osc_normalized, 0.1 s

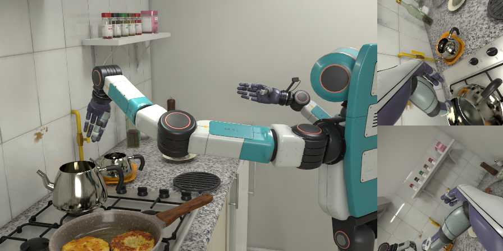R 612 -73 323, -5 98 17, 100 4 7, 93, tips 15 -10 122, 21 103 119, 4 105 123, -13 105 119, -28 101 98. L 566 599 235, -7 41 -91, -89 39 24, 45, tips 15 -16 122, 21 -76 123, 4 -77 123, -12 -78 120, -28 -79 107. Camera -703 993 616, 83 -49 -26, -51 -86 -1

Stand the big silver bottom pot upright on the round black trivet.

[0.000, 0.000, 0.000, 0.000, 0.000, 0.000, -1.00, 0.000, 0.000, 0.000, 0.000, 0.000, 0.000, 0.000, 0.000, 0.000, 0.000, 0.000, 0.000, 0.000, 0.000, 0.000, -0.111, 0.088, -0.007, -0.041, 0.005, 0.008, 0.12, 0.006, -0.042, -0.005, 0.000, 0.063, -0.002, 0.000, 0.022, 0.000, 0.000, 0.000, 0.000, 0.000, 0.000, 0.000]
